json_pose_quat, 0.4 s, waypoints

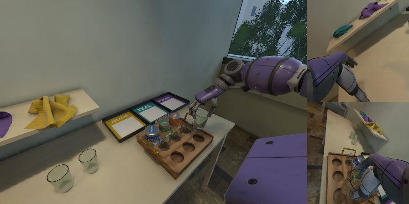R 368 -535 988, 1 0 -100, 63 78 1, 55, tips 15 12 124, 24 82 126, 6 83 125, -10 42 56. L 384 454 1003, 0 0 -100, -100 1 0, 96, tips 15 12 123, 21 -106 124, 4 -106 125, -13 -107 122. Base. Head -41 29. Camera 160 -60 1321, 65 -58 -49, -66 -75 0
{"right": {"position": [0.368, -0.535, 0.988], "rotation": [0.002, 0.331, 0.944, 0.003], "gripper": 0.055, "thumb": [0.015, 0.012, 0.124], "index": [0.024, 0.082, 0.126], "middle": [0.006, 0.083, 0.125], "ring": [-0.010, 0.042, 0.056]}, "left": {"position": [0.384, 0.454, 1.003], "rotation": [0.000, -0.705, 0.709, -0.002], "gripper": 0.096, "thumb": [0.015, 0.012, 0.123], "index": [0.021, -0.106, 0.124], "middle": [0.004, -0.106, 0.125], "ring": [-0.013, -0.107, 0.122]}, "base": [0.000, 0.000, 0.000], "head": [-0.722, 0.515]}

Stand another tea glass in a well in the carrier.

{"right": {"position": [0.365, -0.548, 0.938], "rotation": [0.001, 0.332, 0.943, -0.001], "gripper": 0.040, "thumb": [0.015, 0.023, 0.123], "index": [0.023, 0.076, 0.125], "middle": [0.006, 0.076, 0.124]}, "left": {"position": [0.384, 0.455, 1.003]}}
